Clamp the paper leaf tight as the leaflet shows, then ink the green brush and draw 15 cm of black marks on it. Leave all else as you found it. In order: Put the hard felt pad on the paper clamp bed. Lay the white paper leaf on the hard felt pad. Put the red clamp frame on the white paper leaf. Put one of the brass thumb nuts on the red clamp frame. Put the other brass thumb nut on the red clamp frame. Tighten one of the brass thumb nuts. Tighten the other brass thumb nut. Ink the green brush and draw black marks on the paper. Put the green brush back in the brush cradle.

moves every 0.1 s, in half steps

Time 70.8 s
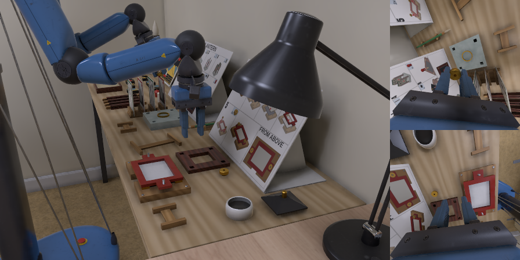C522 R493600485500600501404500471032e415554498 L462588605534594498409534523026e367560610

R500508500e500510500 L500508500e500510500
R500526500e500526500 L500524500e500526500
R500540500e500538500 L500538500e500538500
R500544500e500542500 L500544500e500542500
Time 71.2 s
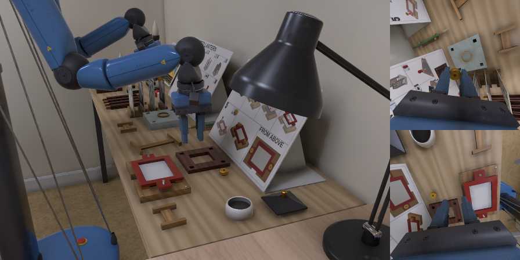C522 R492605485500600501404500471032e415559498 L462593605534594498409534523026e367565610

R500538500e500542500 L500540500e500542500
R500526500e500532500 L500526500e502532499
hold
hold
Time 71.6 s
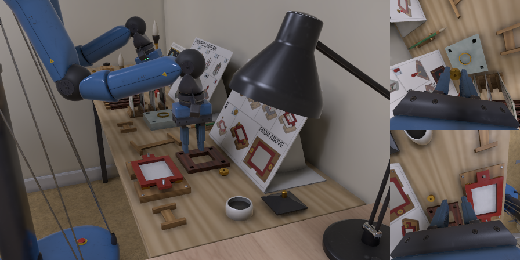C522 R493611485500600501404500471032e415566498 L462599605534594498409534523026e367572610

hold
hold
R514504508500500500507
R534508517500498500500
